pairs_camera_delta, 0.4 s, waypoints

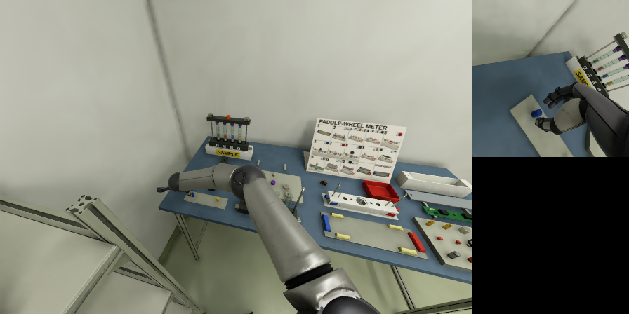R -212 162 751, 0 77 64, 6 -64 76, 27, tips 12 20 105, 20 59 105, 6 60 105, -8 34 55. Base. Head -24 40. Camera 1504, 0 -77 -64

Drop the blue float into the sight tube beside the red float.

position x=+0 y=+13 z=+11 grip=-12 thumb thumb_x=+1 thumb_y=+6 thumb_z=+0 index index_x=+0 index_y=-6 index_z=+0 middle middle_x=+0 middle_y=-5 middle_z=+0 ring ring_x=+0 ring_y=+0 ring_z=+0 | base forward=+0 left=+0 turn_left=+0.0
